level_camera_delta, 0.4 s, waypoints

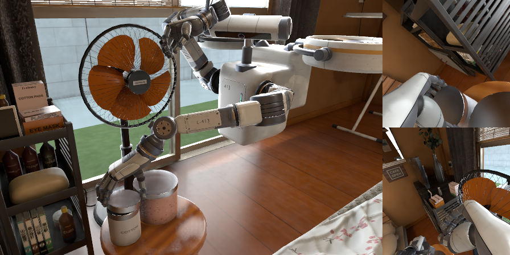R -57 106 850, -23 64 -74, -96 -4 27, 8, tips 15 35 124, 21 58 125, 4 58 125, -13 59 122, -27 61 109. L -175 460 618, -5 99 -11, 97 7 24, 83, tips 14 1 124, 21 -96 125, 4 -98 125, -12 -93 122, -28 -93 108. Camera 885, 0 39 92, 100 -1 0

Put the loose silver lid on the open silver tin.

R500500500500500500501t500500500i500500500m500500500r500500500l500500500 L497504496500500500485t500477500i499513501m500507500r501503500
